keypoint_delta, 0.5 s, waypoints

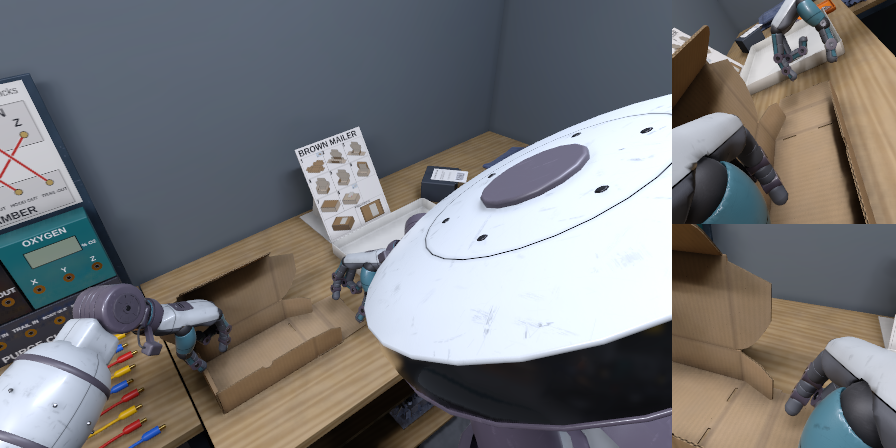R -34 729 712, -37 88 -29, -60 1 80, 45, tips 22 13 153, 22 104 153, 8 54 93. L -321 708 573, 4 100 -2, -60 1 -80, 20, tips 21 -30 153, 22 -86 155, 9 -54 92. Base. Camera 808, -5 57 82, 100 9 0

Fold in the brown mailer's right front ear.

R503512495498498496494498504t500499499i500500500m500500500 L517510514523500489500500510t500500500i499500500m500500500 B500500500
